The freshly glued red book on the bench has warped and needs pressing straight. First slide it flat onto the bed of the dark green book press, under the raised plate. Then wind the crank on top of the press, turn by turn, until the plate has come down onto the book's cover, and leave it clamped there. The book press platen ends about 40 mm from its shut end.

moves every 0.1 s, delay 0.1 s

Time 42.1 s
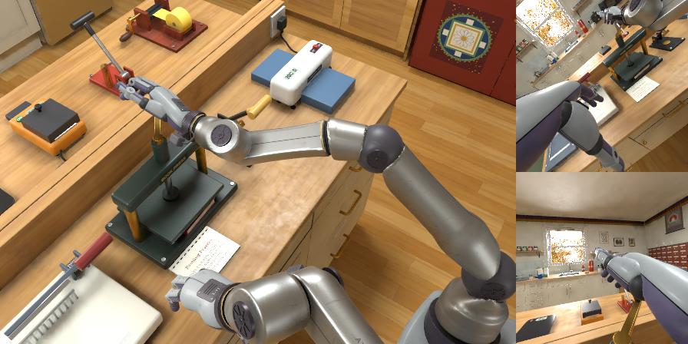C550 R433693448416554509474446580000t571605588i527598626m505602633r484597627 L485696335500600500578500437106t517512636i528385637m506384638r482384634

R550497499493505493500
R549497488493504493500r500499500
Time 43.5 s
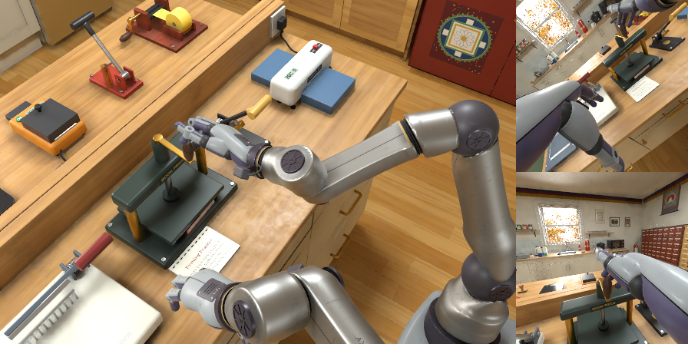C550 R467691412427568500468465588000t571605588i527598626m506608633r484596627 L485696335500600500578500437106t517512636i528385637m506384638r482384634

Rm500490500
Rm500489500
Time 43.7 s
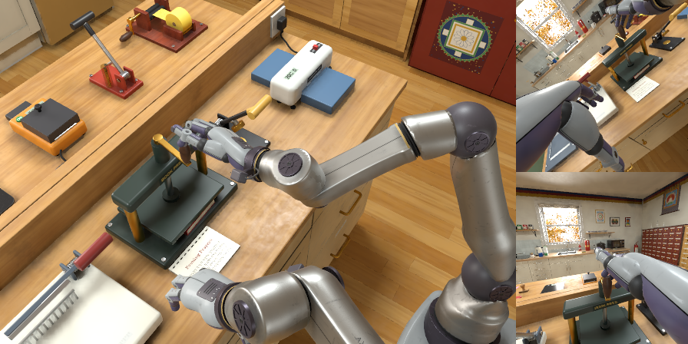C550 R466691410427568500468465588000t571605588i527598626m506609633r484596627 L485696335500600500578500437106t517512636i528385637m505384638r482384634

Rm500488500
R501500502m500487500
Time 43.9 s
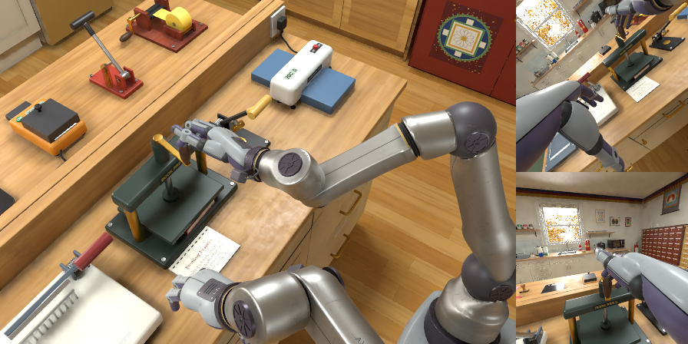C550 R466691410427568500468465588000t571605588i527598626m505609633r484596627 L485696335500600500578500437106t517512636i528385637m506384638r482384634

R504499511500500500500m500486500
R508494519500501500500m500486499
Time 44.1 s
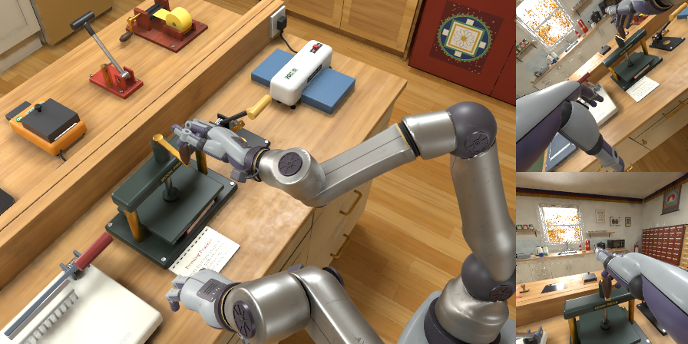C550 R466691411427568500468465588000t571605588i527598626m506607633r484596627 L485696335500600500578500437106t517512636i528385637m505384638r482384634

R512487525500502499500
R518479521499503499500m500504500
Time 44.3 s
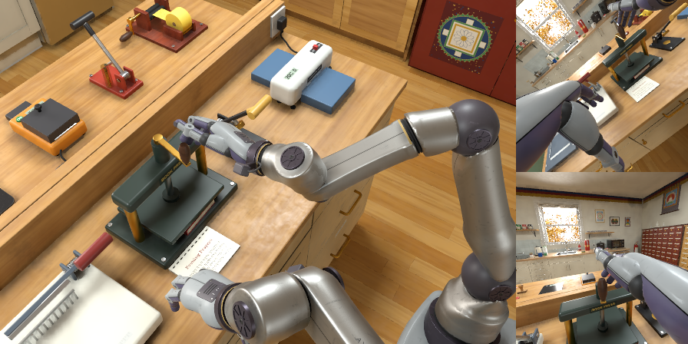C550 R468690415427568500468465588000t571605588i527598626m506596633r484596627 L485696335500600500578500437106t517512636i528385637m506384638r482384634

R527472507m500508501
R536475493m500508500
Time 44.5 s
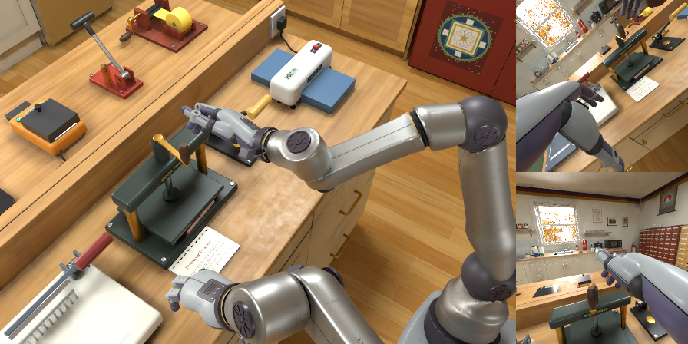C550 R472686420427569501470466589000t571605588i527598626m506594633r484596627 L485696335500600500578500437106t517512636i528385637m506384638r482384634

R544487487m500504500
R544496486m500502500
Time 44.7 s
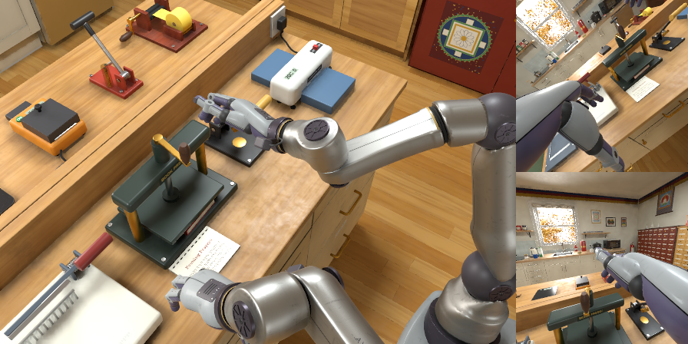C550 R480680419427568502470466589000t571605588i527598626m506601633r484596627 L485696335500600500578500437106t517512636i528385637m505384638r482384634

R538499489
R526500492
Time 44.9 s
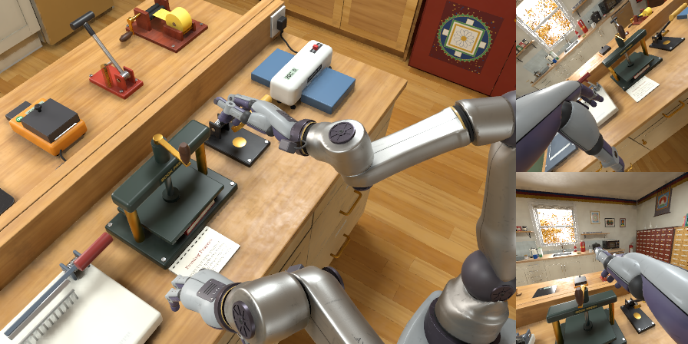C550 R490679415427568502470466589000t571605588i527598626m506602633r484596627 L485696335500600500578500437106t517512636i528385637m505384638r482384634

R511501496
R502501499
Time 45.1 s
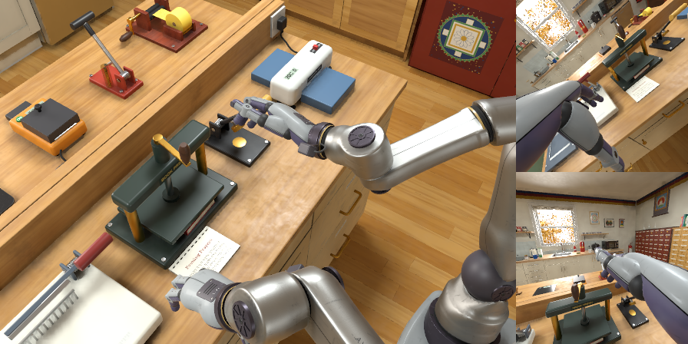C550 R496678414427568502470466589000t571605588i527598626m505603633r484596627 L485696335500600500578500437106t517512636i528385637m506384638r482384634

hold
hold
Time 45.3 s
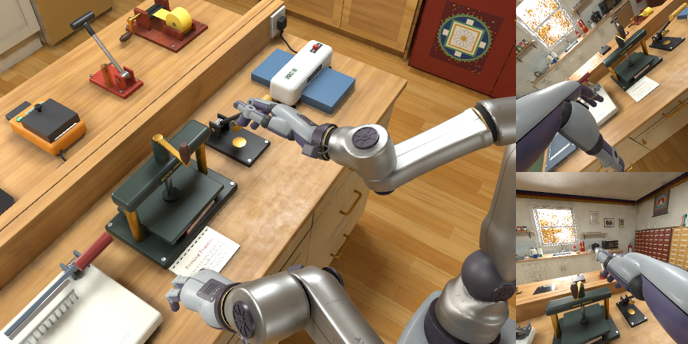C550 R496679413427568502470466589000t571605588i527598626m505603633r484596627 L485696335500600500578500437106t517512636i528385637m505384638r482384634

hold
hold
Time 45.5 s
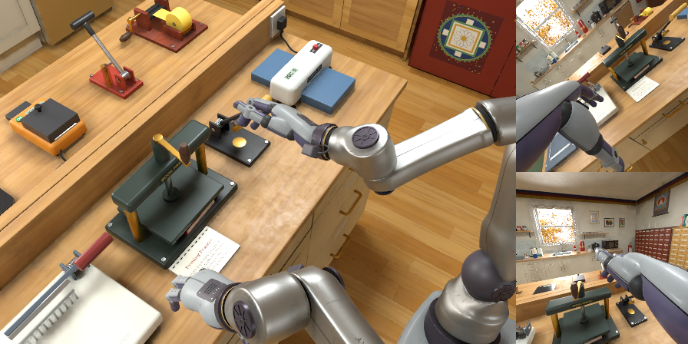C550 R496679413427569502470466589000t571605588i527598626m505603633r484596627 L485696335500600500578500437106t517512636i528385637m505384638r482384634

hold
hold
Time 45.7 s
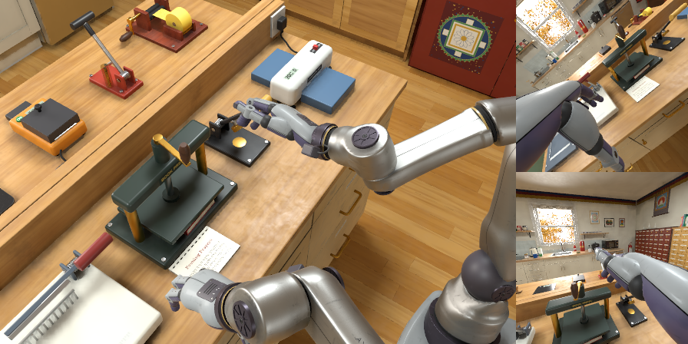C550 R496679413427569502470466589000t571605588i527598626m506603633r484596627 L485696335500600500578500437106t517512636i528385637m506384638r482384634

hold
hold
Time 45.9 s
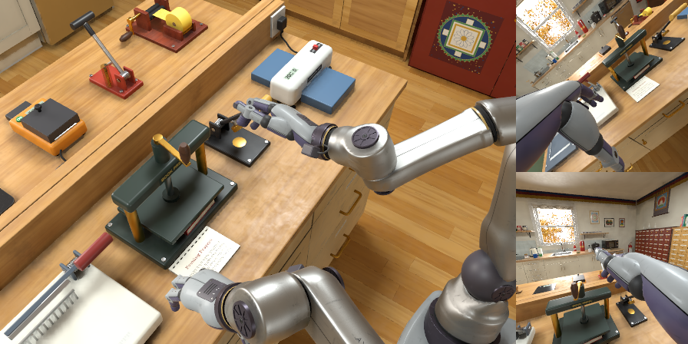C550 R496679413427569502470466589000t571605588i527598626m505603633r484596627 L485696335500600500578500437106t517512636i528385637m505384638r482384634

done
